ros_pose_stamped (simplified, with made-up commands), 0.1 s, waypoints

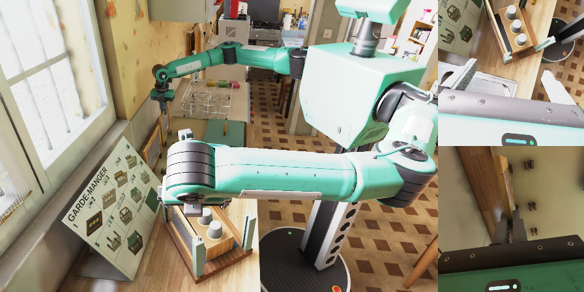R 586 -638 180, -1 0 -100, -86 51 0, 7. L 746 232 404, -22 -47 -86, -91 41 1, 110. Base. Camera 896 623 837, -37 -74 -56, -90 43 4
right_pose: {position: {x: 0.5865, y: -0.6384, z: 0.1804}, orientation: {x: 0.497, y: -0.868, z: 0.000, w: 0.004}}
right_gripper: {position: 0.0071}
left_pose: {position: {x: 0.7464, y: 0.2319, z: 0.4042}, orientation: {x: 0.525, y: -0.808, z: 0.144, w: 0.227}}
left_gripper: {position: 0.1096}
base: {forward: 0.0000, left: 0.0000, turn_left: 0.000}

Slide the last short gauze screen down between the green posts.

right_pose: {position: {x: 0.5873, y: -0.6379, z: 0.2348}, orientation: {x: 0.493, y: -0.870, z: 0.003, w: 0.004}}
right_gripper: {position: 0.0000}
left_pose: {position: {x: 0.7460, y: 0.2322, z: 0.4044}, orientation: {x: 0.525, y: -0.807, z: 0.144, w: 0.227}}
